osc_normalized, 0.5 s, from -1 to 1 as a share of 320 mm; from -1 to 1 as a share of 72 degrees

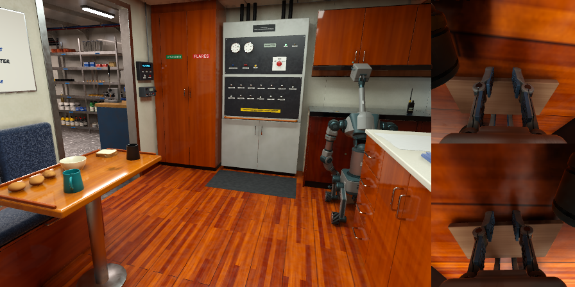R 305 -72 25, -1 11 -99, -100 -2 0, 30. L 301 75 25, 0 -12 -99, 100 2 0, 30. Base. Camera -2497 682 1270, 94 25 -25, 26 -97 0

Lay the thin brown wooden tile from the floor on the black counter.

[0.000, 0.001, 0.025, 0.000, 0.000, 0.000, 0.38, 0.001, 0.000, 0.025, 0.000, 0.000, 0.000, 0.37, 0.000, 0.000, 0.000]
